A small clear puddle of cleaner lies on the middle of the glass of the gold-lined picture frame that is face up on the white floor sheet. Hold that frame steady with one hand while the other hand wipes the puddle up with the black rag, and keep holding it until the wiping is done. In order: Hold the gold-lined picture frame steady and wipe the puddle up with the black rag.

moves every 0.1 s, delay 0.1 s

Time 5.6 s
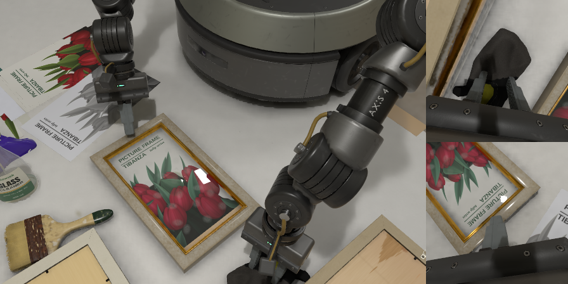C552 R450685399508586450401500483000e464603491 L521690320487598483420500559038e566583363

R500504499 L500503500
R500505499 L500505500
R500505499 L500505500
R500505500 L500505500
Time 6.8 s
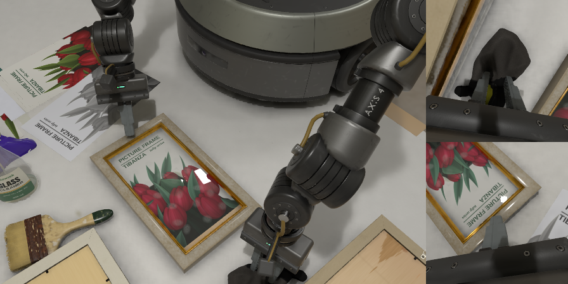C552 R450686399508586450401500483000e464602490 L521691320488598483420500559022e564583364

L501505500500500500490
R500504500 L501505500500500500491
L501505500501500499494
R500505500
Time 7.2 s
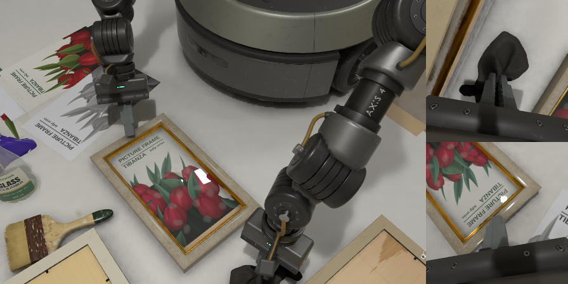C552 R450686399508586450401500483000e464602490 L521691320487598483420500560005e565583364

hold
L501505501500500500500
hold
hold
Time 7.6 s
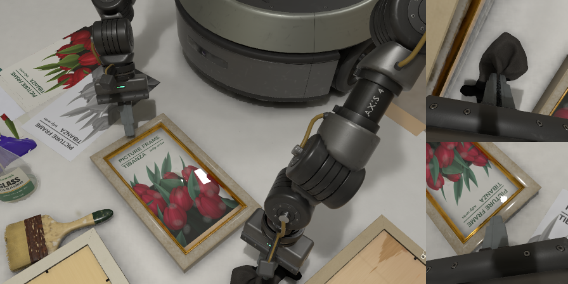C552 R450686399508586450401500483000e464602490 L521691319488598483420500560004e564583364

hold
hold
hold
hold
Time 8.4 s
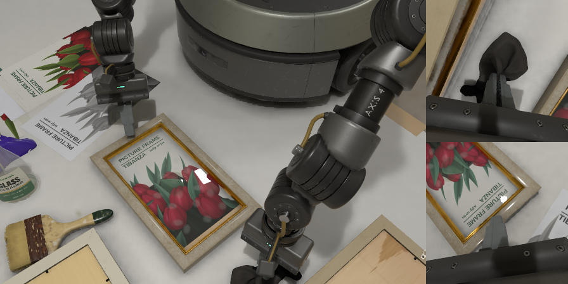C552 R450686399508586450401500483000e464602490 L521691319488598483420500560004e564583364

hold
hold
hold
hold
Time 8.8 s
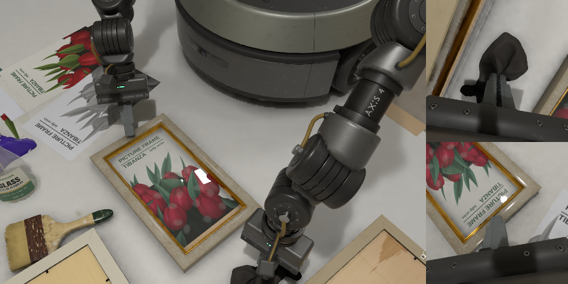C552 R450686399508586450401500483000e464602490 L521691319488598483420500560004e564583364

hold
hold
hold
hold
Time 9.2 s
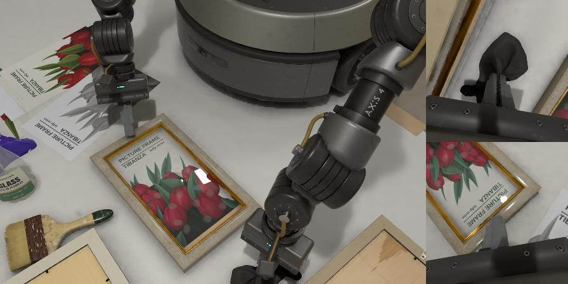C552 R450686399508586450401500483000e464602490 L521691319488598483420500560004e564583364

hold
hold
hold
hold
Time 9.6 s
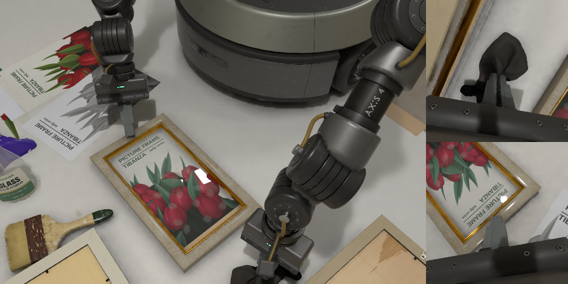C552 R450686399508586450401500483000e464602490 L521691319488598483420500560004e564583364

hold
hold
hold
hold
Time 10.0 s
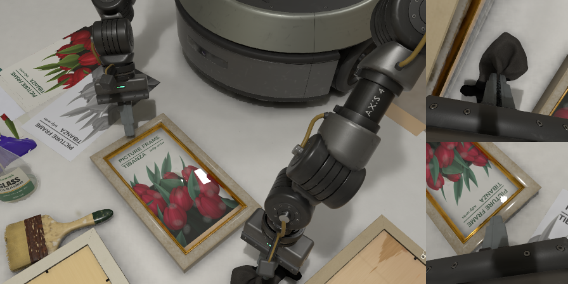C552 R450686399508586450401500483000e464602490 L521691319488598483420500560004e564583364

hold
hold
hold
hold
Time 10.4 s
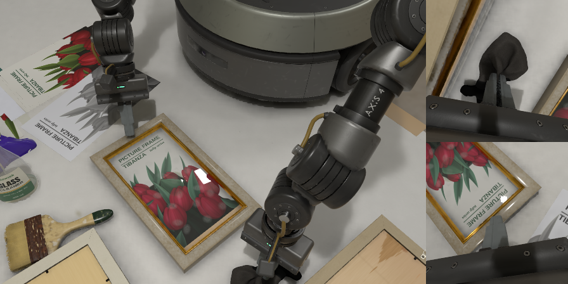C552 R450686399508586450401500483000e464602490 L521691319488598483420500560004e564583364

hold
hold
hold
hold
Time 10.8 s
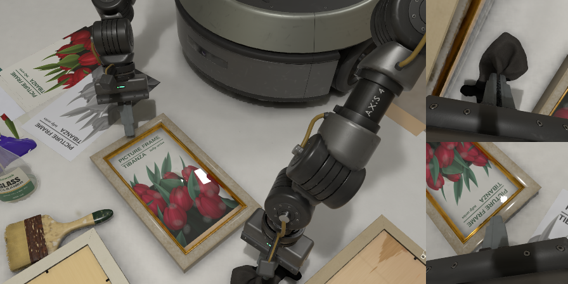C552 R450686399508586450401500483000e464602490 L521691319488598483420500560004e564583364

hold
hold
hold
hold
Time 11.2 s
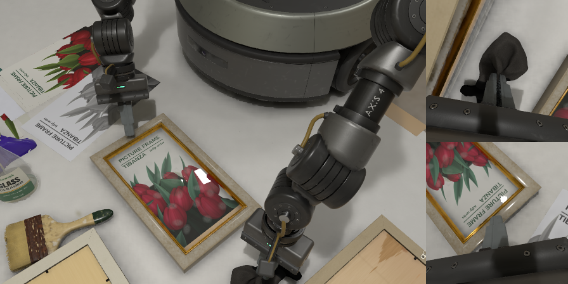C552 R450686399508586450401500483000e464602490 L521691319488598483420500560004e564583364

hold
hold
hold
L500493501
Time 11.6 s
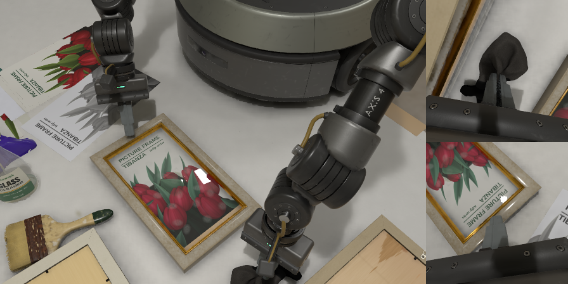C552 R450686399508586450401500483000e464602490 L521691319488598483420500560004e564583364

L499482503
L493467508502501501500
L485460516504503501500
L475466526505504501500
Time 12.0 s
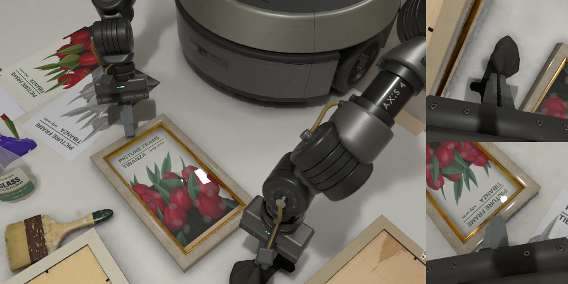C552 R450686399508586450401500483000e464602490 L519681322487598485420498560004e572581361

L466479535506504502500
L461491541507505502500
L459497542507505502500e477505506
L459500542506505502500e473506508
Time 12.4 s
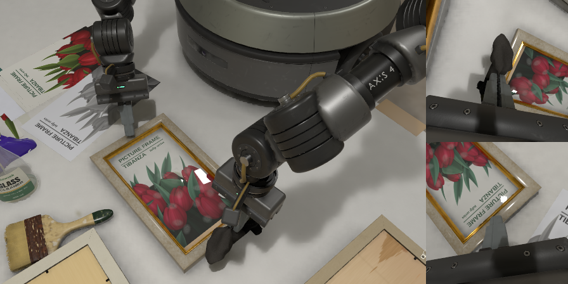C552 R450686399508586450401500483000e464602490 L503672339483598495425490565004e569581361

L460503542506504502500e472507511
L462513541507504502500
L466522537506504501500
L476531526504503501500
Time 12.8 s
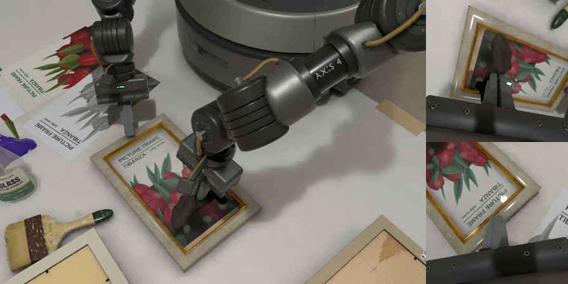C552 R450686399508586450401500483000e464602490 L488676356481598505429483569004e556584367

L485535515
R500504500 L493530506
L497521502
L500511500
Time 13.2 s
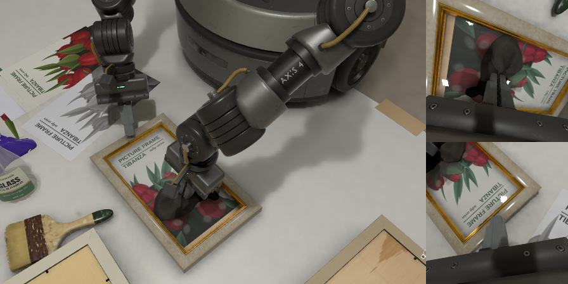C552 R450686399508586450401500483000e464602490 L483687360480598507430481569004e548587373

R500505500
L500502500
hold
hold
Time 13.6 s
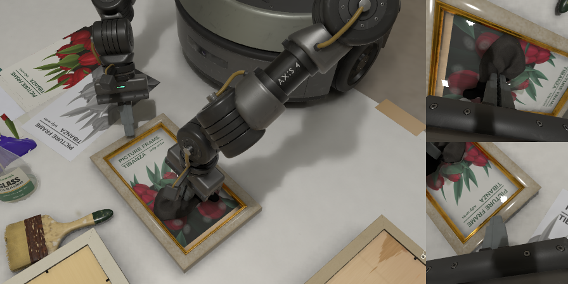C552 R450686399508586450401500483000e464602490 L483688360480598506430481569004e546587374

hold
hold
L500503500
L499504501
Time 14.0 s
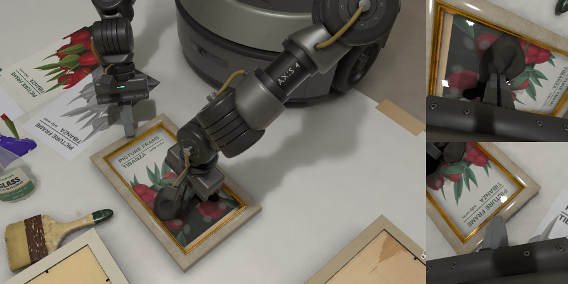C552 R450686399508586450401500483000e464602490 L483688360480598506430481569004e546587374

L496505505
L491504509
L486505516
L482505521
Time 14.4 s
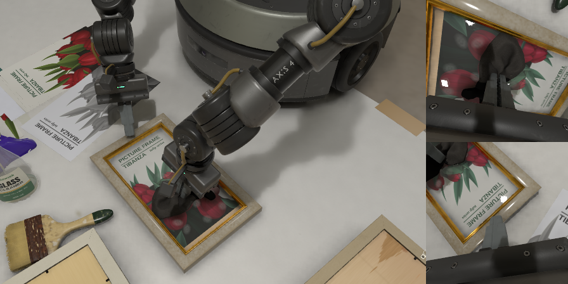C552 R450686399508586450401500483000e464602490 L480689363480598506430481569004e543588377

L480504524
L480504525
L480504525
L479504522
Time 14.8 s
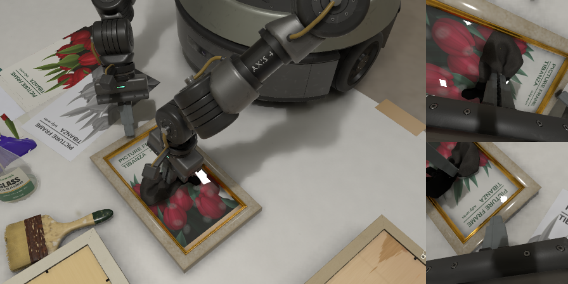C552 R450686399508586450401500483000e464602490 L472689373480598506430481569004e537589382

L480504509
L483504496
L496504485
L510504478
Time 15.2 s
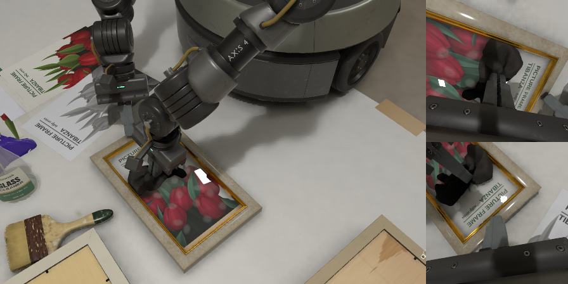C552 R450686399508586450401500483000e464602490 L465689374480598506430481569004e529586386

L520504474
L522504474
L522504475
L522505476
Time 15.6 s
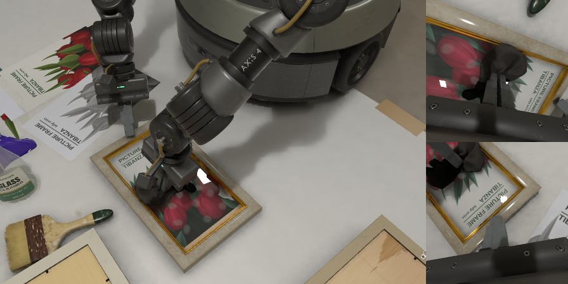C552 R450686399508586450401500483000e464602490 L473689363480598506430481569004e533585380

L524505481
L526504489
L524504504
L518505517
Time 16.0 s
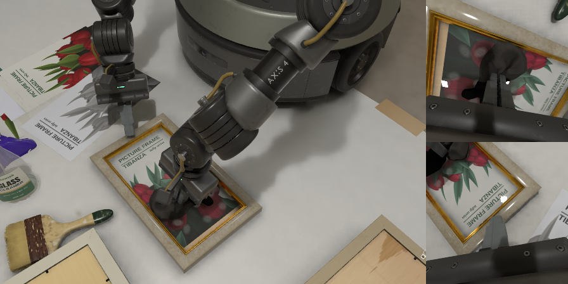C552 R450686399508586450401500483000e464602490 L483689359480598506430481569004e544587375

L504505524
L490505525
L482505527
L480505526
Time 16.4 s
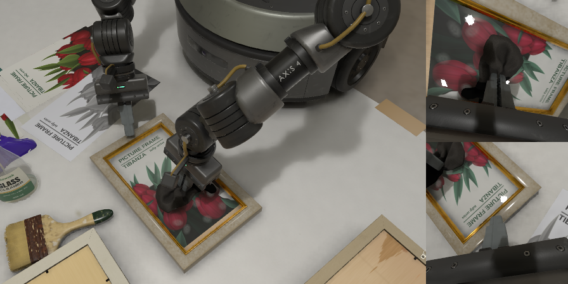C552 R450686399508586450401500483000e464602490 L481689368480598506430481569004e548590377

L480505526
L479505525
L478504519
L478504510500500500500
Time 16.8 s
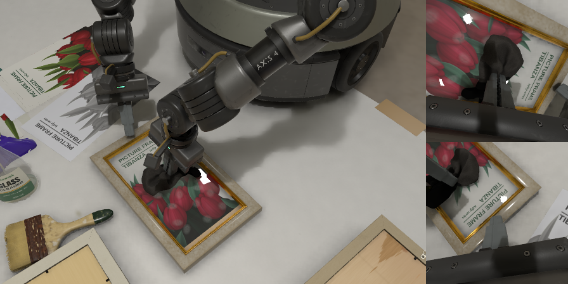C552 R450686399508586450401500483000e464602490 L473689377480598506430482569004e542591383

L489504495
L503504482
L515504475
L520504475
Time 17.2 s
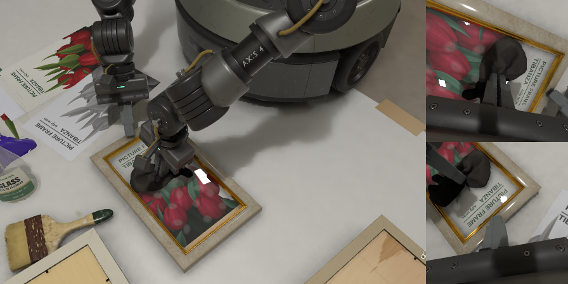C552 R450686399508586450401500483000e464602490 L470689374480598506430482569004e535589384

L522504475
L522504475
L520505476
L518505479
